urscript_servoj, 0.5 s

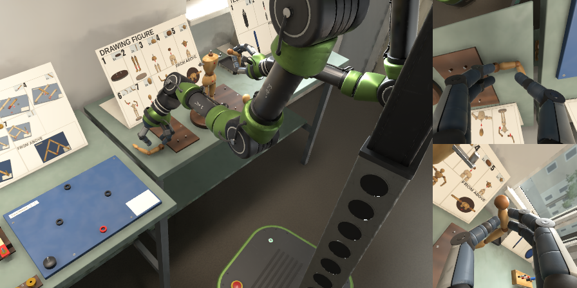R joints -1 -27 115 8 -38 34, 502 -254 239, 94 -33 -12, -9 -54 84, 10, tips 0 -16 144, 12 12 147, -12 11 146. L joints -19 9 74 -41 -74 -88, 550 134 61, 11 -4 -99, 47 88 2, 32, tips 0 25 145, 12 -24 147, -12 -23 146. Torso joints 740. Base. Camera -132 820 990, 39 -60 -70, -81 -59 6
servoj([-0.0129, -0.4679, 2.0142, 0.1350, -0.6592, 0.5849]) # right
rq_move(235) # right
set_thumb([0.000, -0.016, 0.144]) # right
set_index([0.012, 0.012, 0.147]) # right
set_middle([-0.012, 0.011, 0.146]) # right
servoj([-0.3312, 0.1652, 1.2918, -0.7225, -1.2894, -1.5401]) # left
rq_move(190) # left
set_thumb([0.000, 0.025, 0.145]) # left
set_index([0.012, -0.024, 0.147]) # left
set_middle([-0.012, -0.023, 0.146]) # left
set_torso([0.740])
set_base([0.000, 0.000, 0.0000])

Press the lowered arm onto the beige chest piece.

servoj([-0.2591, -0.4645, 1.9874, -0.2112, -0.4516, 1.0445]) # right
rq_move(255) # right
set_thumb([0.000, 0.000, 0.137]) # right
set_index([0.012, -0.004, 0.140]) # right
set_middle([-0.012, -0.001, 0.141]) # right
servoj([-0.2629, 0.3949, 0.9888, -0.3769, -1.8573, -0.5767]) # left
set_thumb([0.000, 0.026, 0.145]) # left
set_index([0.012, -0.024, 0.146]) # left
set_middle([-0.012, -0.024, 0.146]) # left
set_base([0.000, 0.000, 0.0004])
